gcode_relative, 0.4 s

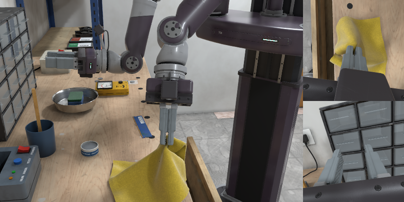R 621 -371 1080, 76 -65 9, -65 -76 0, 43. L 656 52 999, 45 28 -85, 56 -83 2, 4. Camera 1122 378 1343, -72 -56 -41, -62 79 0

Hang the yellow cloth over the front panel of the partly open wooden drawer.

T1 G91 G1 X0.0 Y0.1 Z0.0
T2 G91 G1 X-77.6 Y-14.0 Z57.9 A-4.4 B6.8 C6.9 S0.0
